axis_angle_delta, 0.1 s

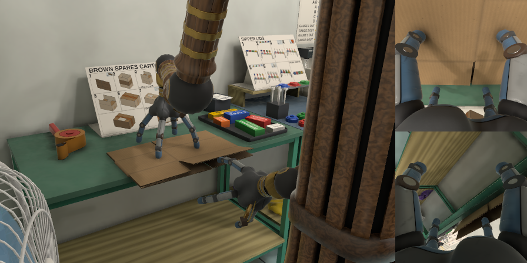R 349 3 734, 87 -1 -50, 50 -1 87, 195, tips 0 -110 179, 110 0 179, 0 107 180, -110 0 179. L 636 80 830, 4 -1 -100, -72 69 -4, 195, tips 0 111 178, 111 -1 178, 0 -110 179, -110 0 179. Base. Camera -430 645 1296, 79 -52 -33, -54 -84 1

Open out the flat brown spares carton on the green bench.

right position: 0.2 0.0 0.2; rotation: -0.19 0.98 -0.10 0.1; thumb: 0.0 0.0 0.0; index: 0.0 0.0 0.0; middle: 0.1 1.2 -0.5; ring: 0.0 0.0 0.0
left position: 0.0 0.1 -0.5; rotation: 0.23 -0.95 -0.19 1.7; gripper: 18.6; thumb: 0.0 -0.5 0.2; index: -1.1 0.5 0.4; middle: 0.0 0.1 0.0; ring: 0.0 0.0 0.0
base: 0.0 0.0 0.0
